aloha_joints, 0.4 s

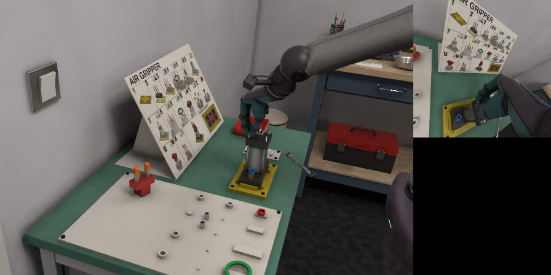R joints -59 17 -59 111 -19 34 59, 513 -17 152, 0 0 -100, 75 -66 0, 1, tips 16 38 124, 24 53 125, 6 55 125, -10 40 61, -21 40 56. Torso joints 634. Base. Camera 344 881 588, 27 -85 -46, -94 -33 6
[-1.024, 0.291, -1.036, 1.939, -0.337, 0.601, 1.022, 0.01, 0.016, 0.038, 0.124, 0.024, 0.053, 0.125, 0.006, 0.055, 0.125, -0.010, 0.040, 0.061, -0.021, 0.040, 0.056, 0.634, 0.000, 0.000, 0.000]

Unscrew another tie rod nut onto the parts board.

[-0.725, 0.158, -0.786, 1.995, -0.140, 0.424, 0.394, 0.00, 0.016, 0.047, 0.122, 0.023, 0.050, 0.124, 0.006, 0.051, 0.123, -0.010, 0.040, 0.059, -0.021, 0.041, 0.052, 0.634, 0.000, 0.000, 0.000]
